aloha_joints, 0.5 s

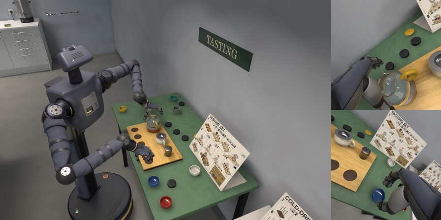R joints 56 40 -69 113 48 -64 30, 503 -66 174, 0 0 -100, 77 64 0, 44, tips 15 17 124, 24 76 125, 6 76 125, -10 40 66, -21 39 59. L joints 63 86 -99 140 25 -84 117, 347 385 145, 0 0 -100, -66 -75 0, 96, tips 15 24 116, 21 -118 117, 4 -118 118, -13 -118 114, -28 -113 96. Torso joints 780. Base. Camera 994 -901 1186, -32 76 -56, 92 39 0
[1.107, 1.506, -1.731, 2.440, 0.439, -1.461, 2.038, 1.00, 0.015, 0.024, 0.116, 0.021, -0.118, 0.117, 0.004, -0.118, 0.118, -0.013, -0.118, 0.114, -0.028, -0.113, 0.096, 0.977, 0.695, -1.211, 1.971, 0.838, -1.122, 0.518, 0.46, 0.015, 0.017, 0.124, 0.024, 0.076, 0.125, 0.006, 0.076, 0.125, -0.010, 0.040, 0.066, -0.021, 0.039, 0.059, 0.780, 0.000, 0.000, 0.000]

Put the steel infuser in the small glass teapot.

[1.152, 1.713, -1.626, 2.289, 0.597, -1.184, 1.707, 1.00, 0.015, 0.012, 0.123, 0.021, -0.103, 0.125, 0.004, -0.104, 0.125, -0.013, -0.104, 0.122, -0.028, -0.097, 0.106, 0.976, 0.696, -1.211, 1.971, 0.839, -1.122, 0.518, 0.46, 0.015, 0.017, 0.124, 0.024, 0.076, 0.125, 0.006, 0.076, 0.125, -0.010, 0.040, 0.066, -0.021, 0.039, 0.059, 0.780, 0.000, 0.000, 0.000]
